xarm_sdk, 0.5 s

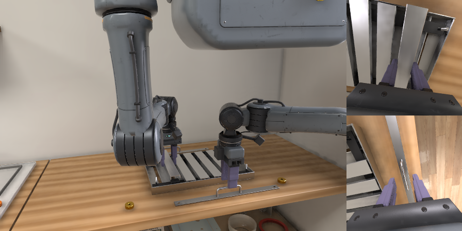R 194 -38 55, 0 0 -100, -100 0 0, 40. L 372 125 57, 0 -1 -100, -5 100 -1, 33. Base. Camera -473 260 458, 95 -18 -26, -19 -98 -3
right.set_servo_cartesian([194.3, -38.1, 54.7, -179.9, 0.1, -89.8])
right.set_gripper_position(365)
left.set_servo_cartesian([371.6, 124.9, 56.6, -179.7, 0.2, -177.4])
left.set_gripper_position(302)
base.move(0.0, 0.0, 0.0)

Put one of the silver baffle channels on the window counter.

right.set_servo_cartesian([224.5, -46.4, 81.8, -180.0, 0.1, -110.5])
left.set_servo_cartesian([367.4, 213.6, 71.1, -179.9, 0.1, -177.4])
left.set_gripper_position(213)
base.move(0.1, 0.2, 0.0)
